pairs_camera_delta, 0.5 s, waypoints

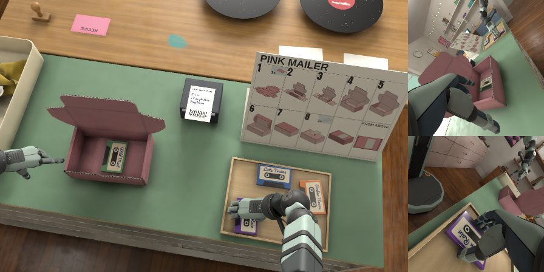R 121 231 1077, -1 38 92, -99 -12 4, 62, tips 13 2 104, 18 76 105, 4 79 105, -11 76 102. L -423 86 1003, 16 31 94, -90 43 1, 61, tips 13 11 103, 13 -89 104, 5 -37 62, -8 -33 56. Base. Camera 1100, 1 -38 -92

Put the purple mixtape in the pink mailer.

R: position x=+0 y=-4 z=-10 rotation rx=-0.1 ry=+0.2 rz=+0.0 grip=-16 thumb thumb_x=+0 thumb_y=+10 thumb_z=+0 index index_x=+0 index_y=-5 index_z=+0 middle middle_x=+0 middle_y=-6 middle_z=+0 ring ring_x=+0 ring_y=-1 ring_z=+0 | L: position x=+0 y=+0 z=+0 grip=-1 thumb thumb_x=+0 thumb_y=-1 thumb_z=+0 index index_x=+0 index_y=+0 index_z=+0 middle middle_x=+0 middle_y=+0 middle_z=+0 ring ring_x=+0 ring_y=+0 ring_z=+0 | base forward=+0 left=+0 turn_left=+0.0
